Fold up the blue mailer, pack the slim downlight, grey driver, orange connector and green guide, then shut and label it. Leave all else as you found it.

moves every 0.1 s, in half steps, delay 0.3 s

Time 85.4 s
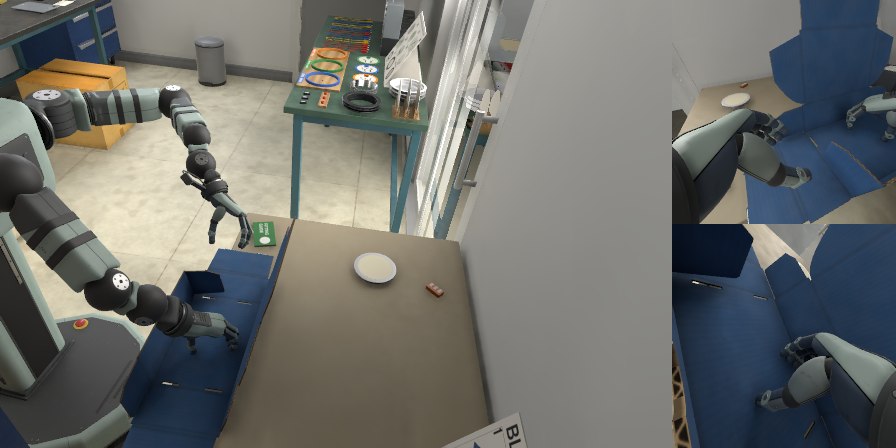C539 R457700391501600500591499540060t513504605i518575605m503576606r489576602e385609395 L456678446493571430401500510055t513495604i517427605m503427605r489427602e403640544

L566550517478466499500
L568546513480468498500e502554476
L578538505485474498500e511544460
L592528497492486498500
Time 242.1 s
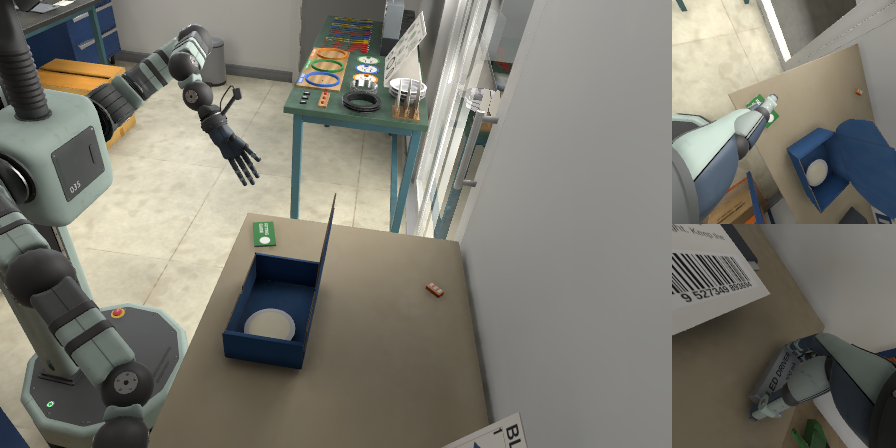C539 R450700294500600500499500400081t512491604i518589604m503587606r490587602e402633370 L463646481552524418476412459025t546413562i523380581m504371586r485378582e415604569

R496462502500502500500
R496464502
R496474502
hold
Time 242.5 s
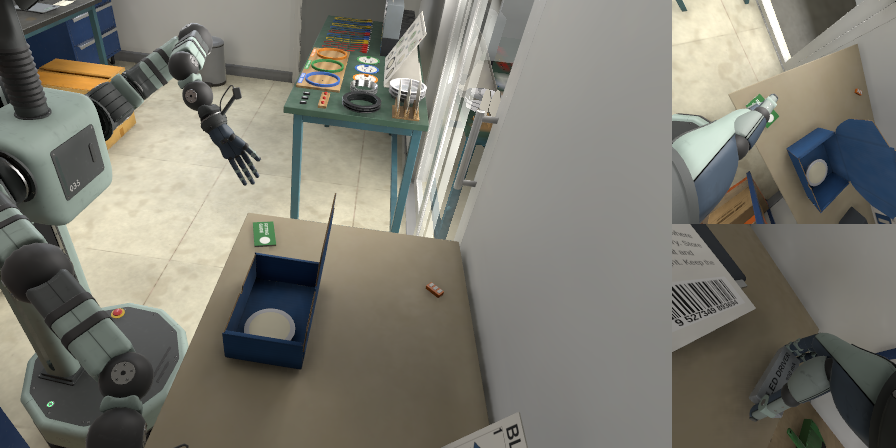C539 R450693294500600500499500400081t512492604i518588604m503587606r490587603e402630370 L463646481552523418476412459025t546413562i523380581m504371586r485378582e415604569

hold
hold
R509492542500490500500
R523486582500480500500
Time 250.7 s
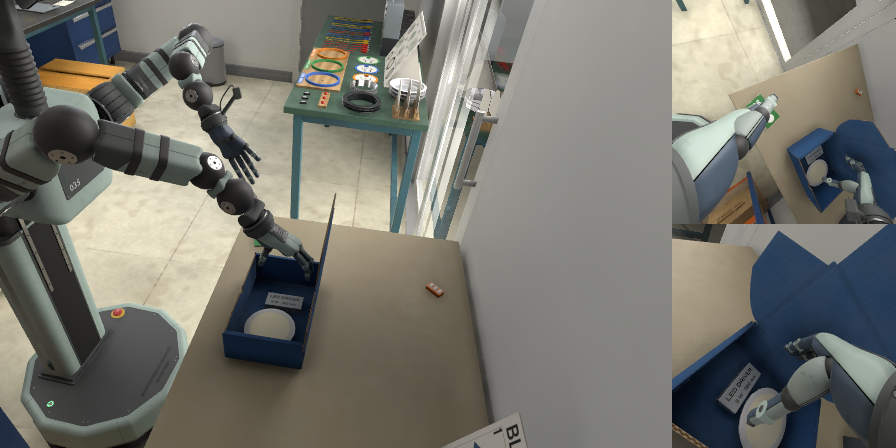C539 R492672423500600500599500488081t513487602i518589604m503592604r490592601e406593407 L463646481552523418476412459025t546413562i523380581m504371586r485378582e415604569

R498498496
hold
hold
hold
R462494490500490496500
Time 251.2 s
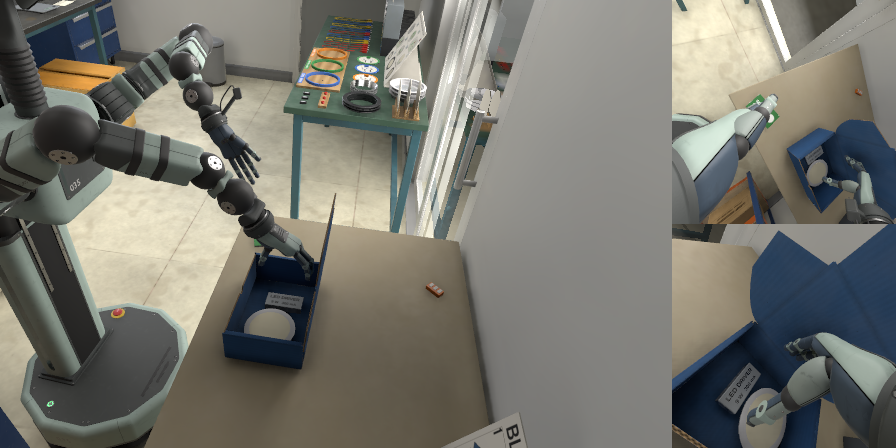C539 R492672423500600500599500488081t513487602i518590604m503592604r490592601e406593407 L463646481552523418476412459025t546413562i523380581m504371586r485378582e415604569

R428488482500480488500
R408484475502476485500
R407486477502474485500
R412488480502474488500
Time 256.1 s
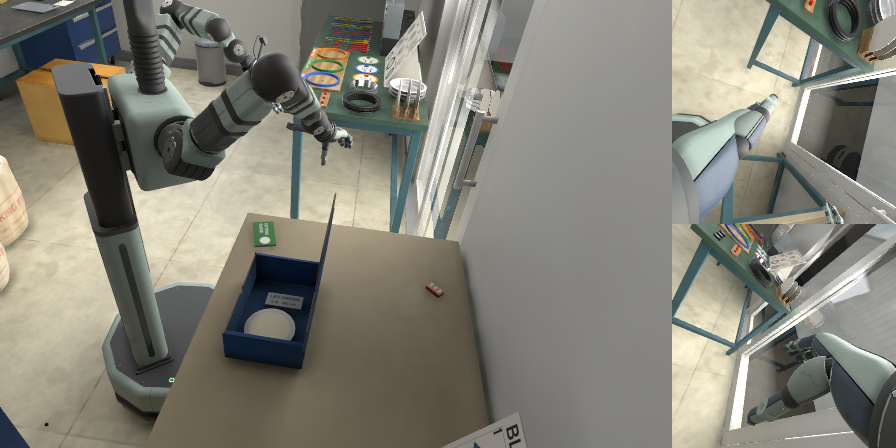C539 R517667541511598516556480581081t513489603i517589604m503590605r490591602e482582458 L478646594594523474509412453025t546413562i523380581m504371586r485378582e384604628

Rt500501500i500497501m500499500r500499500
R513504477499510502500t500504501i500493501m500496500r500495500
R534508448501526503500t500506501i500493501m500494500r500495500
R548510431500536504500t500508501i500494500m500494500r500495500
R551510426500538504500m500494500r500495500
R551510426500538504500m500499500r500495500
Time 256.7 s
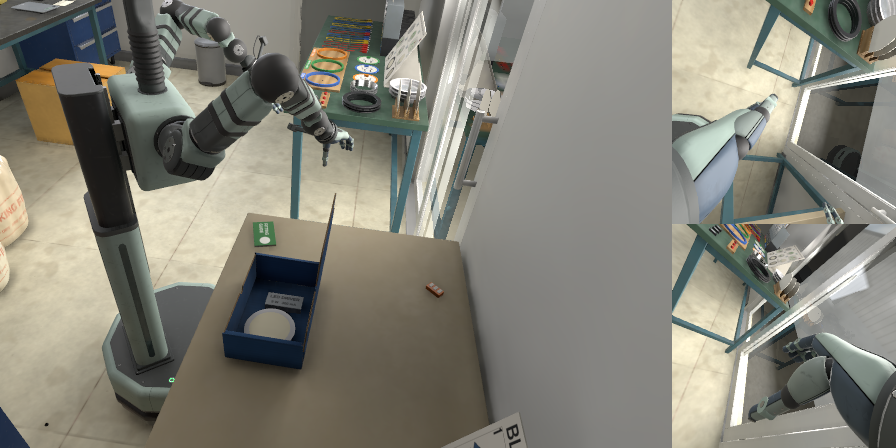C539 R519668538511598515560481578081t513491604i517584605m503588605r490587602e482582458 L478646595594523473509412453025t546413562i523380581m504371586r485378582e384604628

R549510426500538504500t500511501i500494501m500496500
R548510428500538504500t500501500i500499500m500498500
R548510428498538503500i500501500
R549512429498538503500
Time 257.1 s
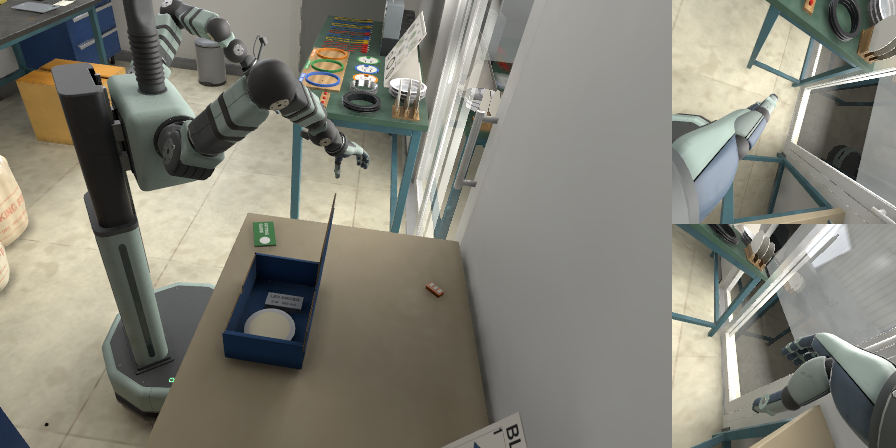C539 R530670523511599513579483558070t513499604i517580605m503582605r490581602e481583452 L478646594594523473509412453025t546413562i523380581m504371586r485378582e384604628

R549510429500538504500e508510493
R550510427500538504500e510512494
R550510427500538504500e510512499
R549510426498538503500e511512504
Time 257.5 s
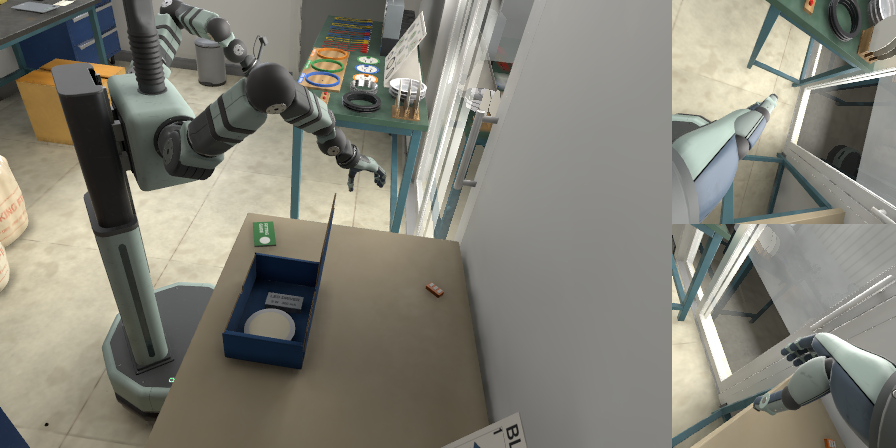C539 R540673508511599509593486535068t513500605i517579605m503580605r490580602e480584450 L478646594594523473509412453025t546413562i523380581m504371586r485378582e384604628

R548510428498538503500
R548510428500538504500
R548510428500538504500
R549510426500538504500
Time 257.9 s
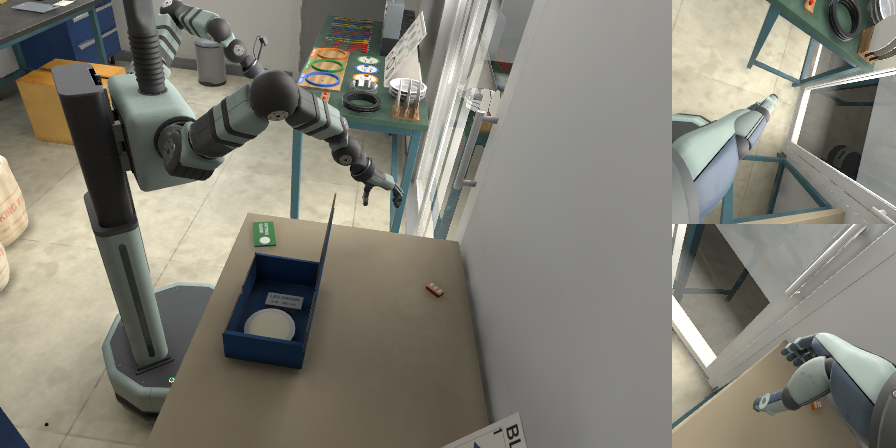C539 R551675493510599506599490508068t513499604i517580605m503580605r490580602e482587448 L478646594594524473509412453025t546413562i523380581m504371586r485378582e384604628

R549512426500538504500
R549512429500538504500
R550510427498538503500
R550508427498538503500
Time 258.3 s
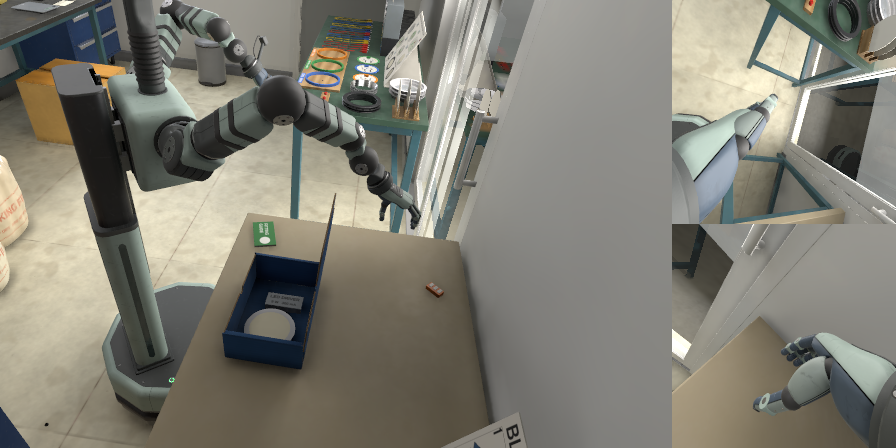C539 R561678477507600504598494480068t513499604i517580605m503580605r490580602e485589449 L478646594594523474509412453025t546413562i523380581m504371586r485378582e384604628

R549508426498538503500
R548510428500538504500
R549510429500538504500
R550510427498538503500
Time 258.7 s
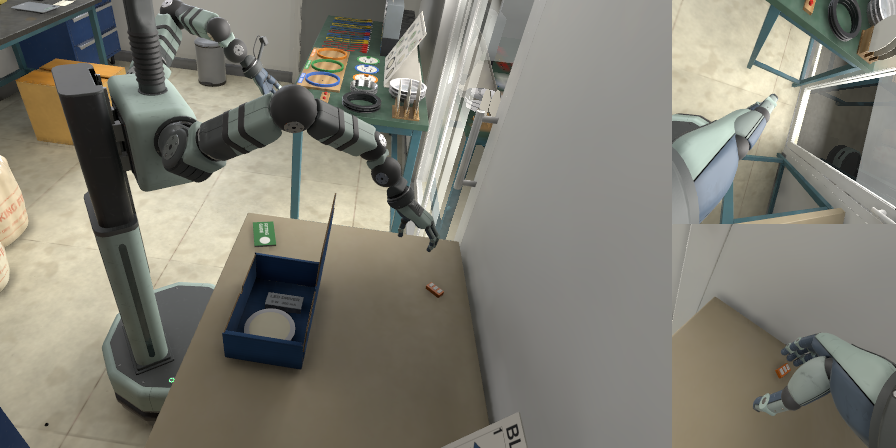C539 R572680462504600501589497454068t513499604i517580605m503580605r490580602e491595453 L478646594594524474509412453025t546413562i523380581m504371586r485378582e384604628

R549510429498536503500
R533506450499526502500
R513500477
R500494496
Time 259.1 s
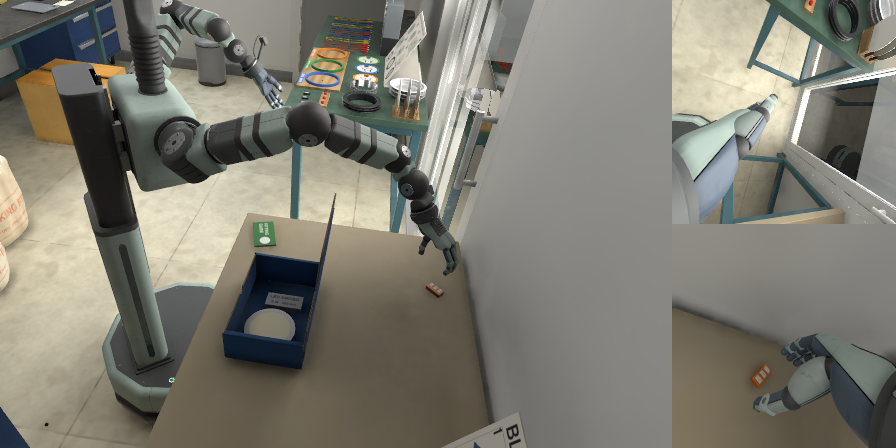C539 R583683447501600500573500432068t513499604i517580605m503580605r490580602e499605459 L478646594594524474509412453025t546413562i523380581m504371586r485378582e384604628

hold
hold
R497516501500502500500
R499542497500504500500
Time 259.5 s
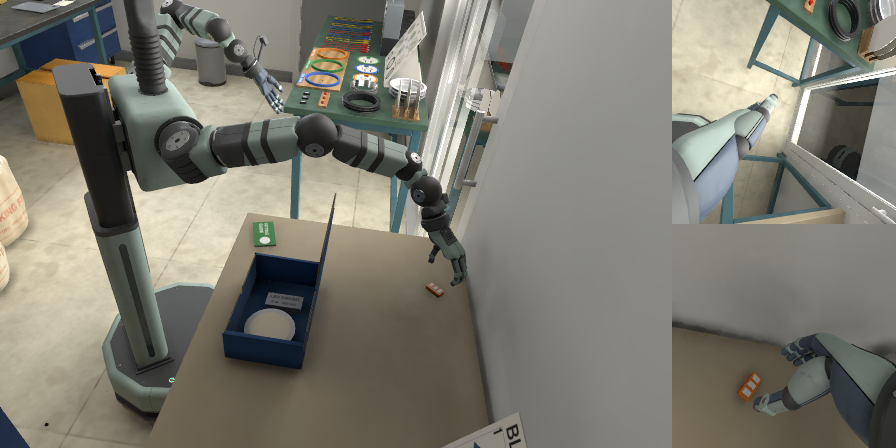C539 R586683442500600500567500426068t513499604i517580605m503580605r490580602e502613463 L478646594594523474509412453025t546413562i523380581m504371586r485378582e384604628

R498554496500504500500
R498554496t500501500m500499500r500499500
R498546499t500504500i500496500m500495500r500495500
R497540501t500505500i500495500m500495500r500495500
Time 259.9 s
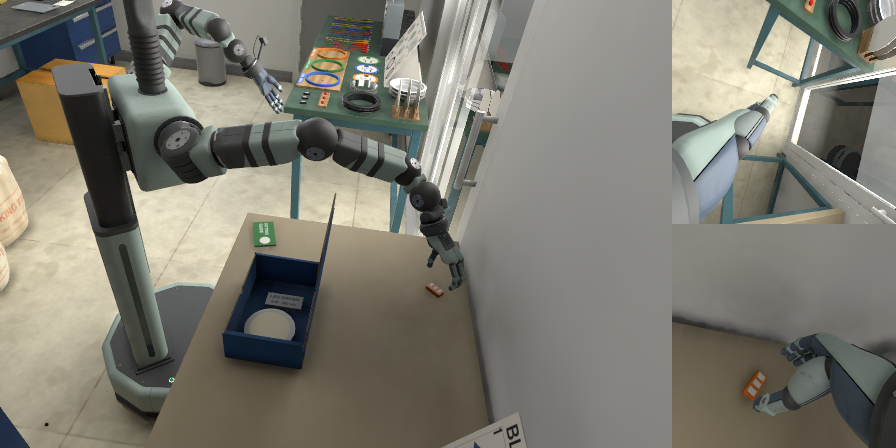C539 R586689442500600500566500425068t513499604i517580605m503580605r490580602e503616464 L478646594594523474509412453025t546413562i523380581m504371586r485378582e384604628

R496530500i500495500m500495500r500495500
R496520500t500503500i500499500m500499500
R496510500t500501500r500499500
Ri500499500m500500501
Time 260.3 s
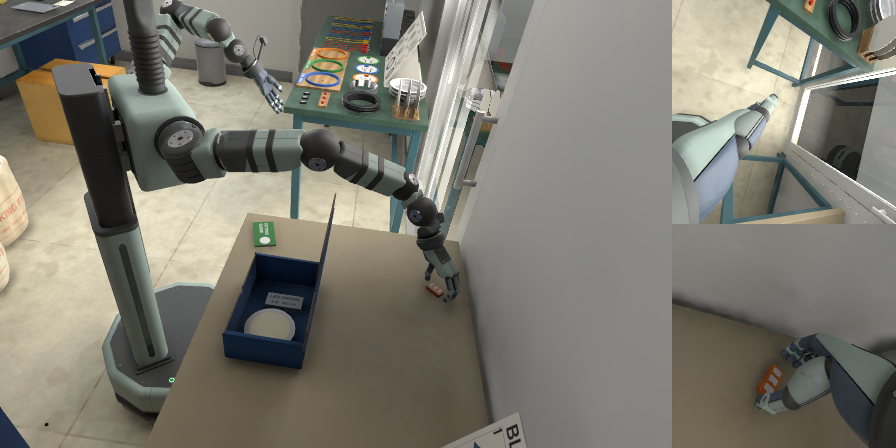C539 R586700442500600500565500424059t513504604i517575605m503575605r490575602e505623464 L478646594594524474509412453025t546413562i523380581m504371586r485378582e384604628

R497500501500502500500m500499501
Rt500502500i500498500m500497500r500497500
Rt500506500i500495500m500494500r500494500
Rt500509500i500492500m500491500r500491500
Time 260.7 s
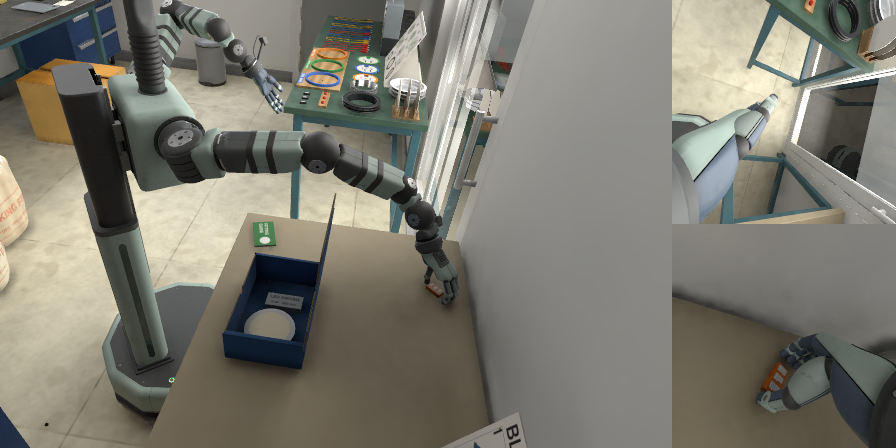C539 R586701442501600500565500424058t513505604i517574605m503575605r490574602e505624464 L478646594594523474509412453025t546413562i523380581m504371586r485378582e384604628

Rt500512500i500490500m500489500r500490500
Rt500511500i500489500m500488500r500490500
Rt500503500i500498500m500499500r500496500
Rt500508498i500497499m500501499
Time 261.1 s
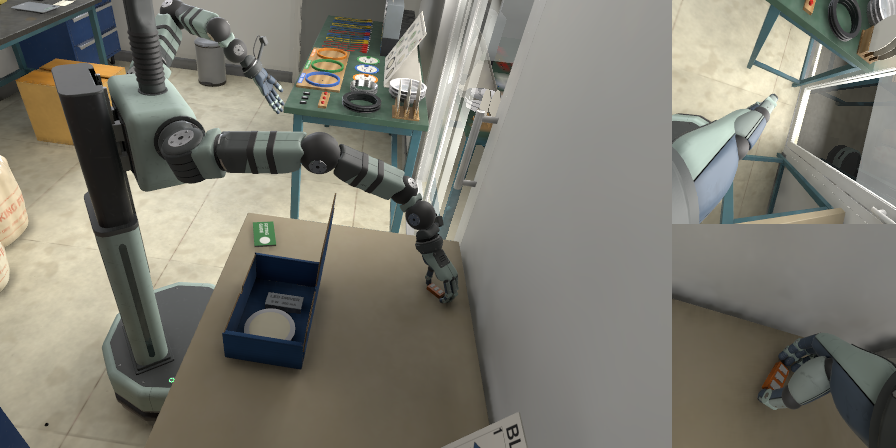C539 R586701442501600500565500424043t513511605i517566605m503567605r490565602e505624464 L478646594594523474509412453025t546413562i523380581m504371586r485378582e384604628

Rt501514498i500495499m500500499
Rt501514498i500494499m500498499
Rt501514498i500491499m500494499r500499500
Rr500497500
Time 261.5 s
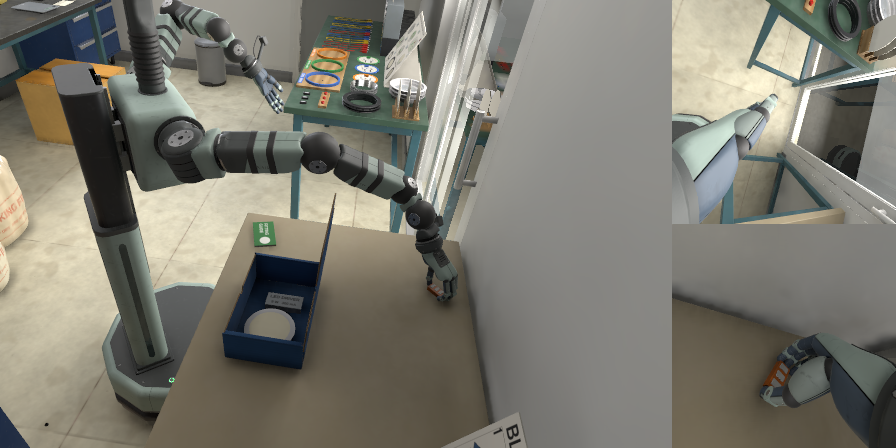C539 R586701442500600500565500424039t513513604i517564605m503565605r490561602e505624464 L478646594594523474509412453025t546413562i523380581m504371586r485378582e384604628

hold
Rt501514497
hold
R496496500
R496492500
R498488499
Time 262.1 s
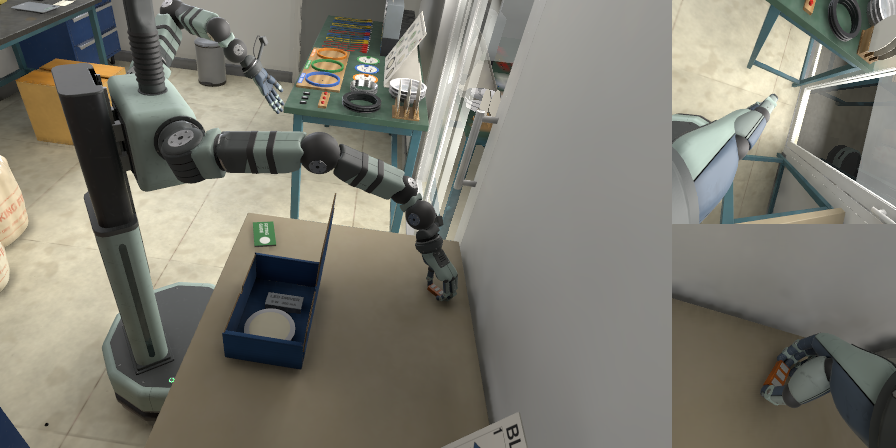C539 R586701442501600500565500424038t513514604i517564605m503565605r490558602e505624464 L478646594594523474509412453025t546413562i523380581m504371586r485378582e384604628

R498484499
R497478501
R496472500
R497466501
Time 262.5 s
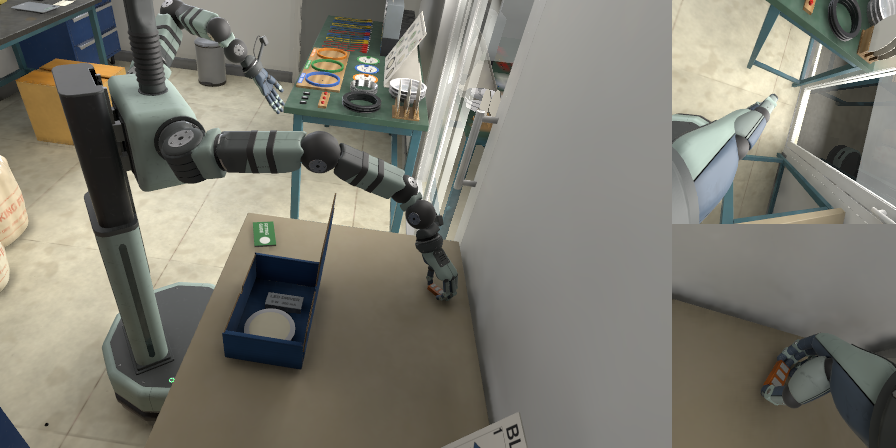C539 R586700441500600500565500424038t513515604i517564605m503565605r490558602e505624464 L478646594594524474509412453025t546413562i523380581m504371586r485378582e384604628

R497462501
R497460501
R496466500
R496480500
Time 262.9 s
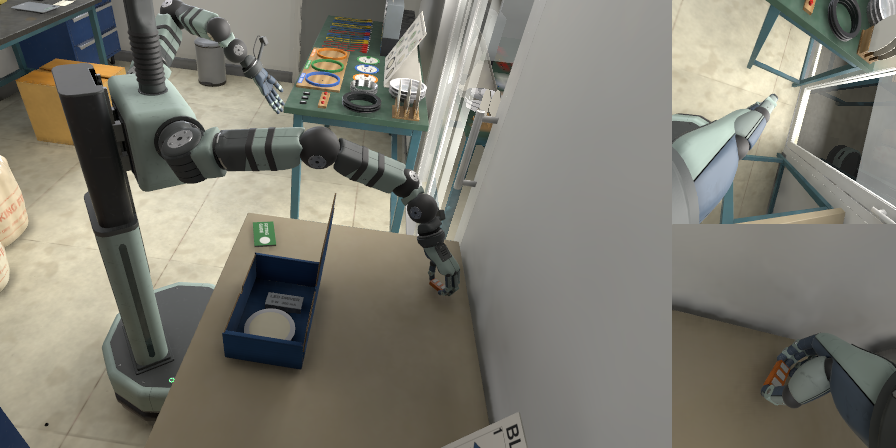C539 R586695441500600500565500424038t513515604i517564605m503565605r490558602e505620464 L478646594594524474509412453025t546413562i523380581m504371586r485378582e384604628

hold
hold
R498498499
hold
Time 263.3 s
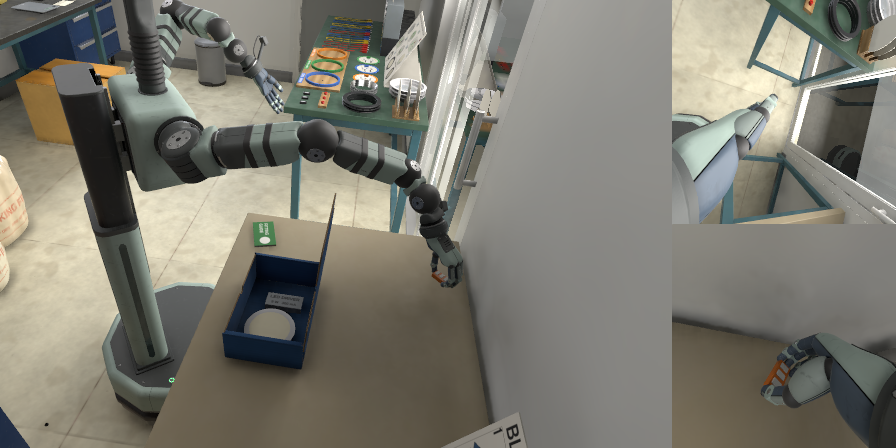C539 R586689442500600500565500424038t513515604i517564605m503565605r490558602e504617464 L478646594594523474509412453025t546413562i523380581m504371586r485378582e384604628

R491494511500494500500
R472486546500480500500
R454476577500468500500
R443470592500462500500
R444470595500460500500e469440482
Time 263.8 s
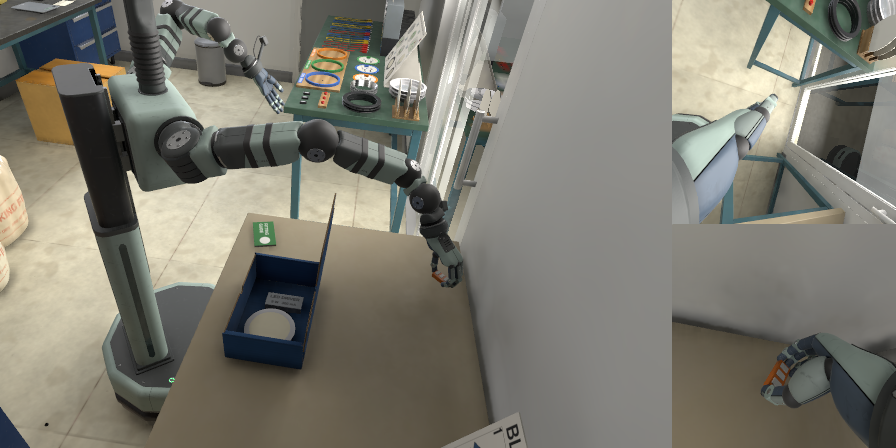C539 R586688443500600500567500426038t513515604i517564605m503565605r490558602e502612463 L478646594594524474509412453025t546413562i523380581m504371586r485378582e384604628

R445472593500460500500
R445474593502462501500
R445474593502462501500
R447474594500460500500
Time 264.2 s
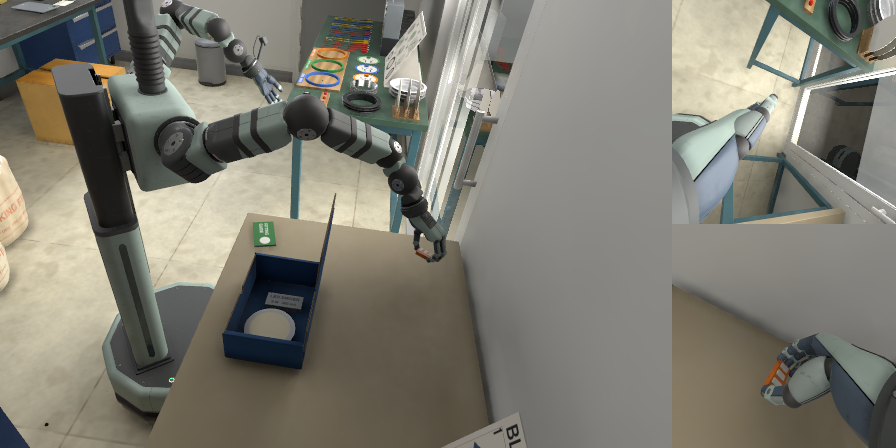C539 R576684460500600500583499444038t513515604i518564605m503565605r490558602e496601460 L478646594594523473509412453025t546413562i523380581m504371586r485378582e384604628

R444474595500460500500
R445474593499462502500
R445472593502462501500
R445472593502462501500
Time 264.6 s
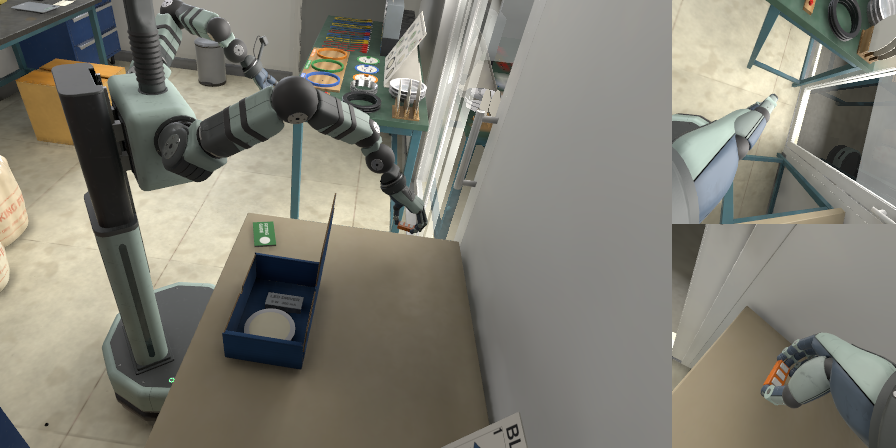C539 R565678480501600500595499470038t513515604i518564605m503565605r490558602e490592459 L478646594594524474509412453025t546413562i523380581m504371586r485378582e384604628

R446474591502460501500
R448474592500460500500
R448474592500460500500
R445472593500462500500e489488524
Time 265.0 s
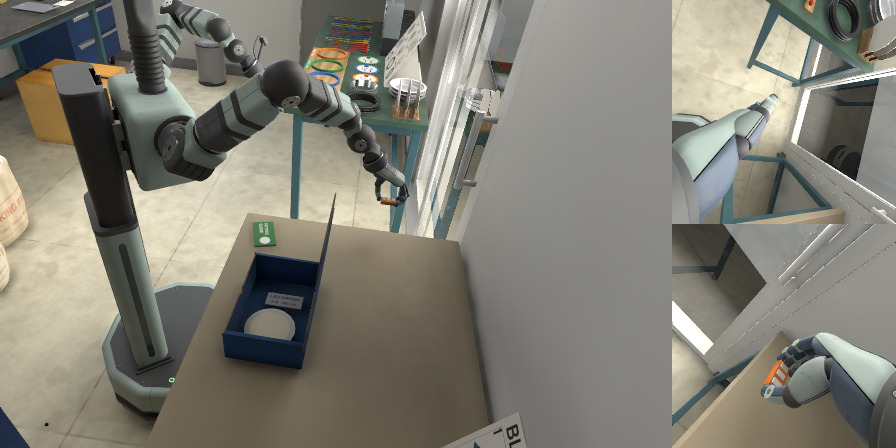C539 R554673499500600500600500497038t513515604i518564605m503565605r490558602e485585462 L478646594594523474509412453025t546413562i523380581m504371586r485378582e384604628

R445474593502462501500
R445476593501460503500
R448474592500460500500
R448472592500460500500
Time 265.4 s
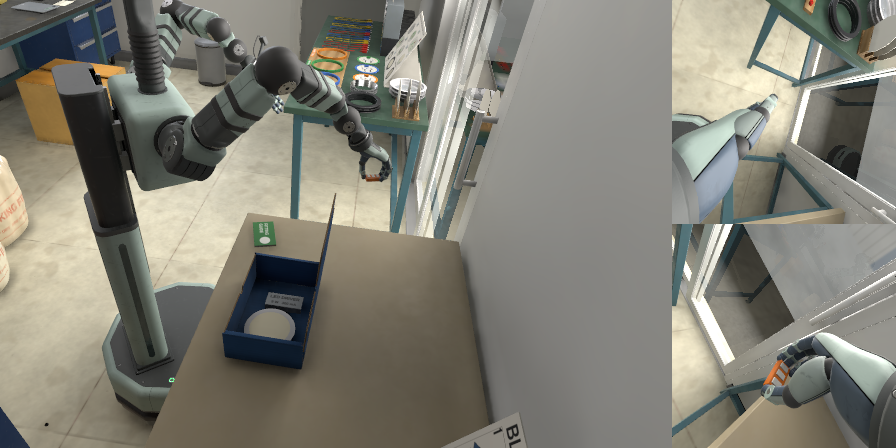C539 R543668519500600500597500526038t513515604i518564605m503565605r490558602e482581466 L478646594594523474509412453025t546413562i523380581m504371586r485378582e384604628

R447472594500462500500
R454476582502466501500
R471486548502480501500
hold
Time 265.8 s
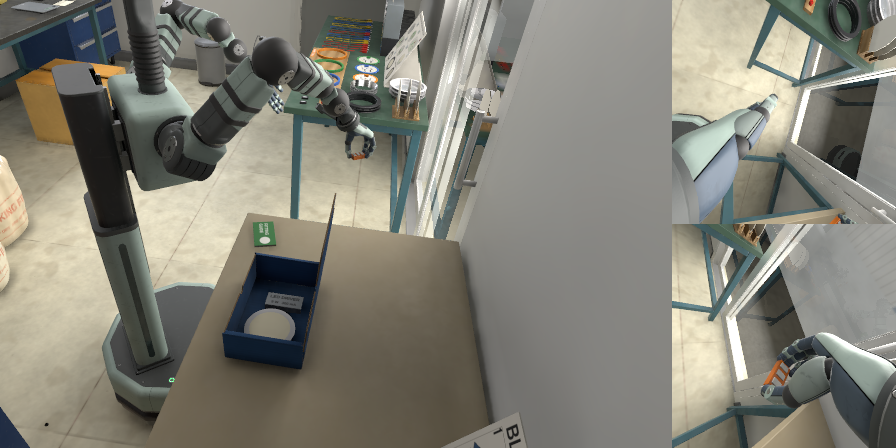C539 R533663539500600500585500552038t513515604i518564605m503565605r490558602e480579473 L478646594594523474509412453025t546413562i523380581m504371586r485378582e384604628

hold
hold
hold
hold
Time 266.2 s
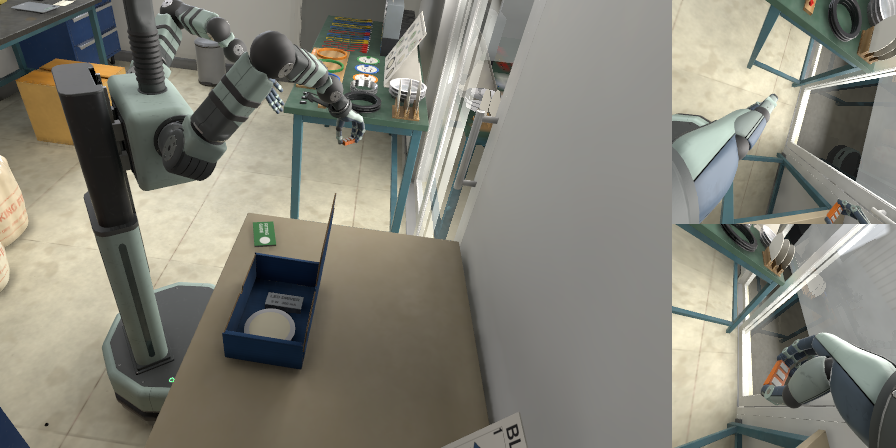C539 R526660550499600500576500565038t513515604i518564605m503565605r490558602e478579478 L478646595594523473509412453025t546413562i523380581m504371586r485378582e384604628

R499494497 L498496499
R499484497e504490500 L499486497e502488501
R499472497e505474503 L499470497e502472501
R499460497e505462503 L499458497e502460501
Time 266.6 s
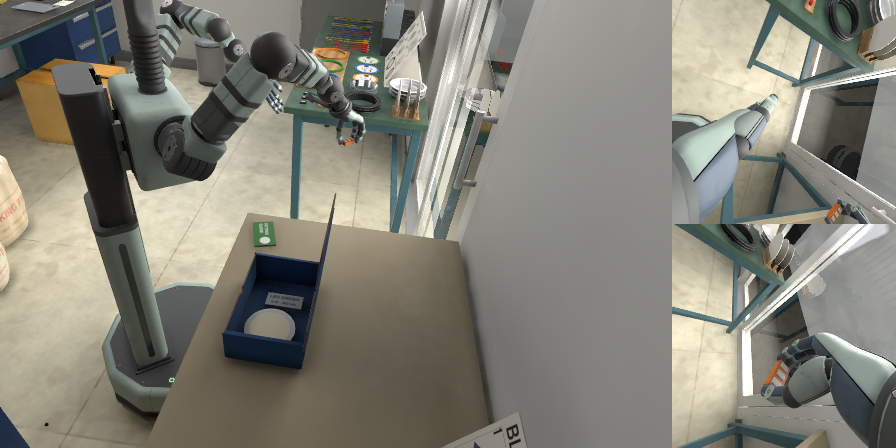C539 R526659550499600500576500565038t513515604i518564605m503565605r490558602e478578477 L478646595594523473509412453025t546413562i523380581m504371586r485378582e384604628

R498450496e501456503 L498450499e501456498
R498442499e497454501 L498444499e501452498
R498448499e499456502 L498448496e501454498
R498454499e502460504 L498454496e503458499
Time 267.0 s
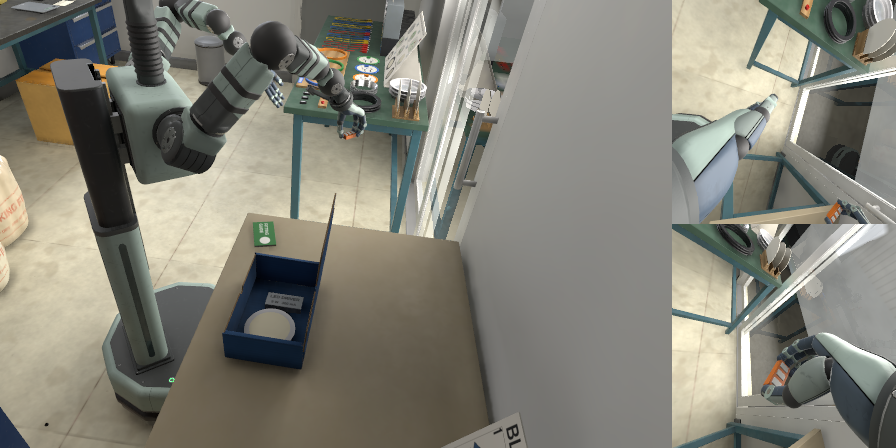C539 R526653550499600500576500565038t513515604i518564605m503565605r490558602e479574477 L478640594594523473509412453025t546413562i523380581m504371586r485378582e384599628

R499458497e502460504 L499458497e502460501
R499456497e501458503 L500456500e502458501
R499456497e501458503 L498456499e502458501
R497456498e502460504 L498456496e502458501
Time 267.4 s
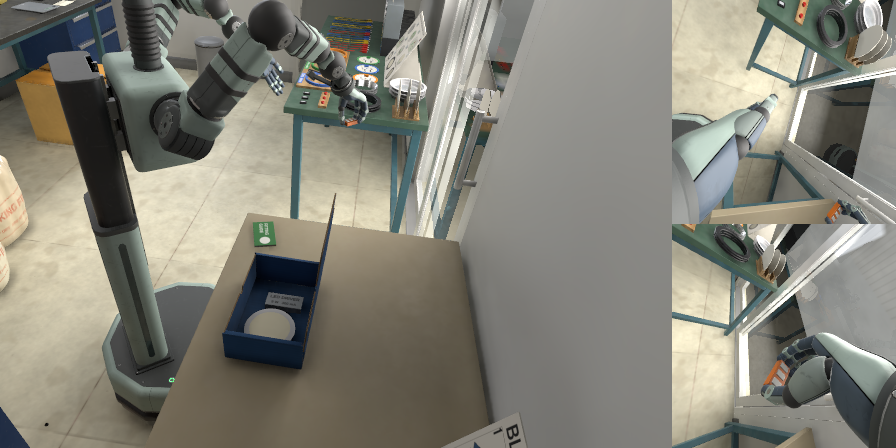C539 R526641550499600500576500565038t513515604i518564605m503565605r490558602e478562477 L478628594594523473509412453025t546413562i523380581m504371586r485378582e384587628

R497456498e503460502 L498458496e503458499
R499458497e505460503 L499458497e502458501
R499458497e502460504 L499456497e502458501
R499458497e502460504 L499456497e502460501
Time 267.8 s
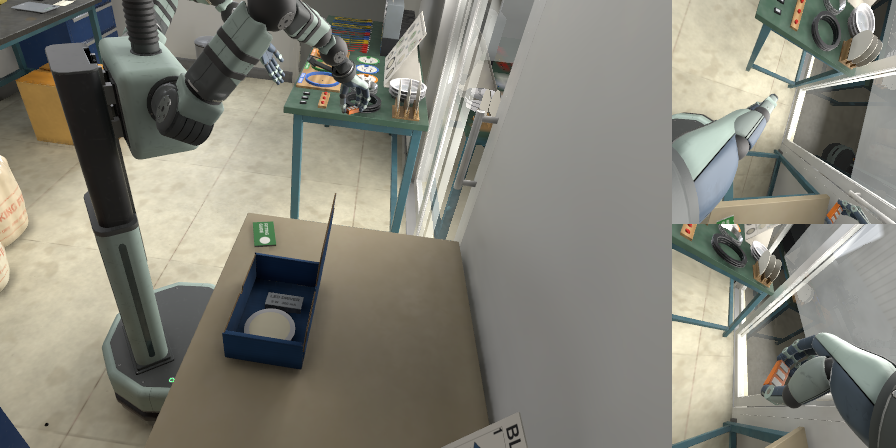C539 R526632550499600500576500565038t513515604i518564605m503565605r490558602e478553477 L478619594594523474509412453025t546413562i523380581m504371586r485378582e384578628

R498456499e502460504 L498456499e502460501
R498460499e504462505 L497462498e503462502
R498470499e506464506 L497470498e505464503
R498482496t502514498i499490498e506476506 L499480497e505476503
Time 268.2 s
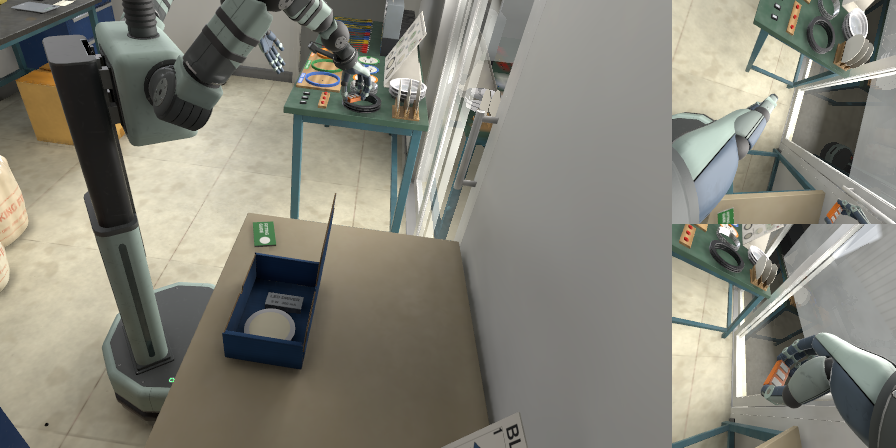C539 R526624550499600500576500565038t513515604i518564605m503565605r490558602e478546477 L478611594594523473509412453025t546413562i523380581m504371586r485378582e384571628

hold
R499498497 L499498497
hold
hold
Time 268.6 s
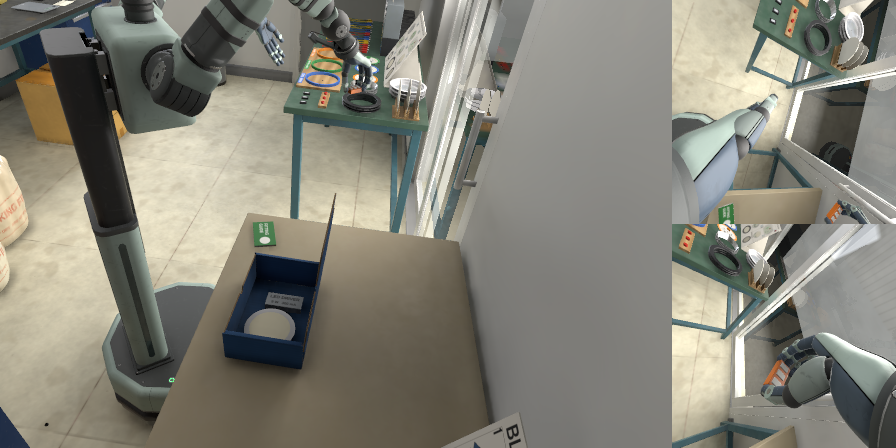C539 R526619550499600500576500565038t513515604i517564605m503565605r490558602e479538477 L478606595594523474509412453025t546413562i523380581m504371586r485378582e384564628

hold
B498498497
B493493489
Rt500515497 B485485476
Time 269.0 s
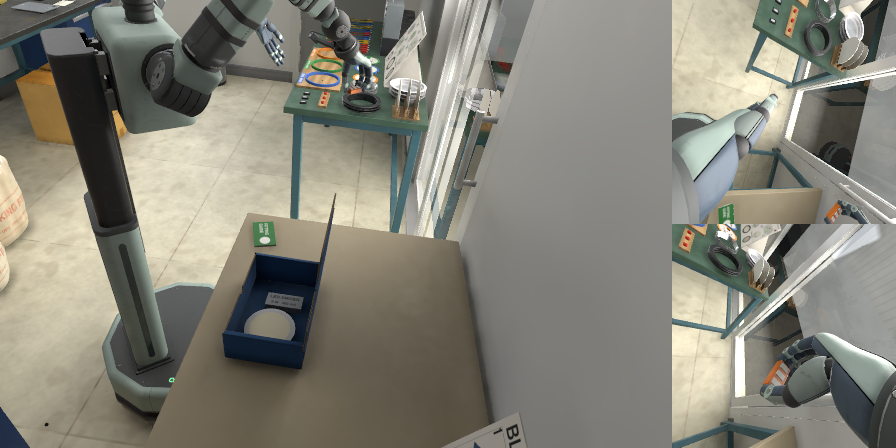C539 R526619550499600500576500565038t514514604i517564605m503564605r490558602e479538477 L478606595594523473509412453025t546413562i523380581m504371586r485378582e384564628

B477477462
B469470449
B462464438
B455459430
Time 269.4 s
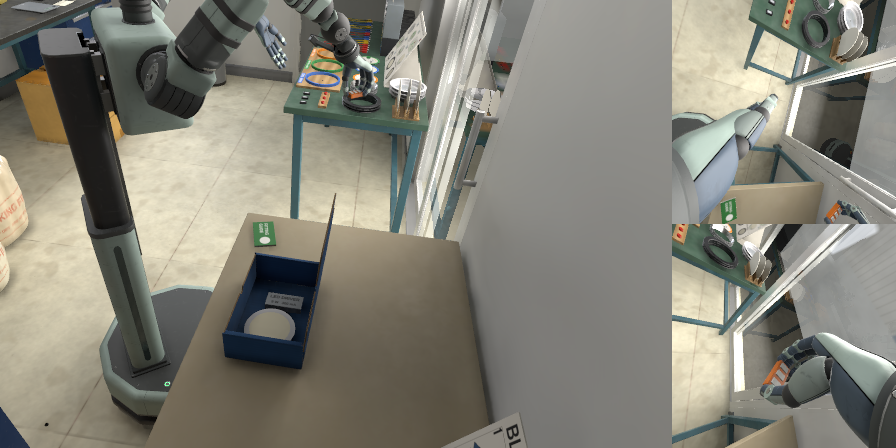C539 R527620540499600500579501561038t513514604i517564605m503564605r490558602e476538470 L481607587592523469507412454025t546413562i523380581m504371586r485378582e387564624

B453457426
B451456423
B451456422
Rt499514497 B453458425
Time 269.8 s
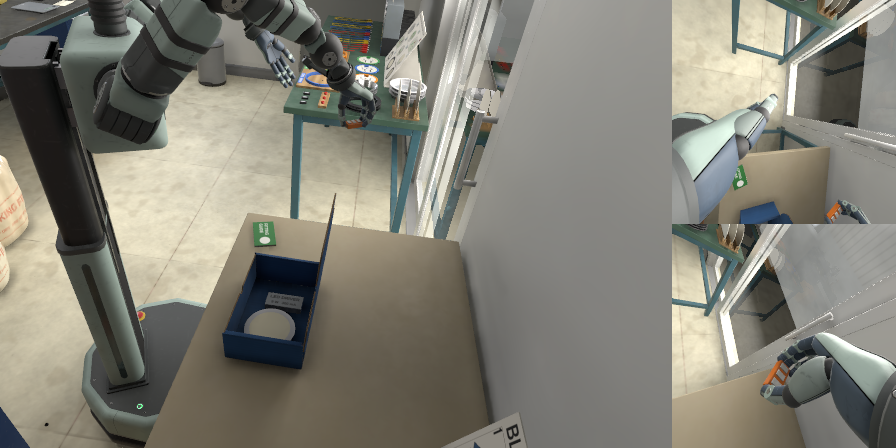C539 R524619490499600501589500546038t513514604i517564605m503564605r490558602e462538435 L487606545585524453498412452025t546413562i523380581m504371586r485378582e401563603

B456460430
B462465440
B469471451
B477478462
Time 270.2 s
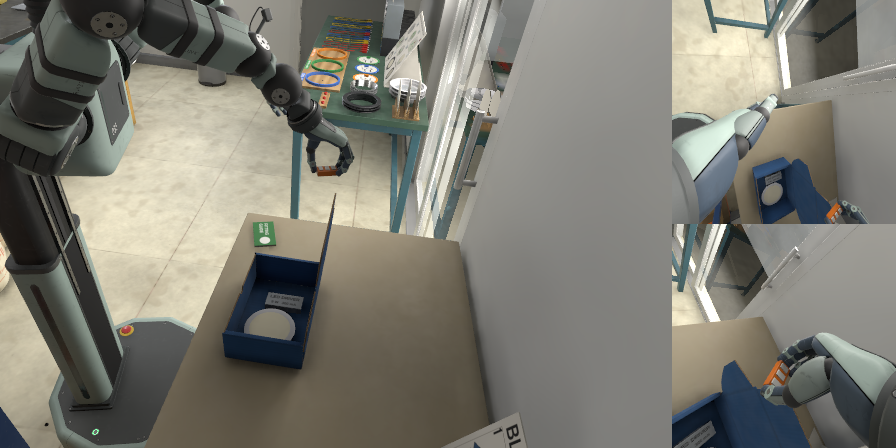C539 R507619436500600501597500525038t512514604i517564605m503564605r490558602e436538396 L484606497572524435488412454025t546413562i523380581m504371586r485378582e413564573

B485486475
Rt502515498 B494494489
hold
hold
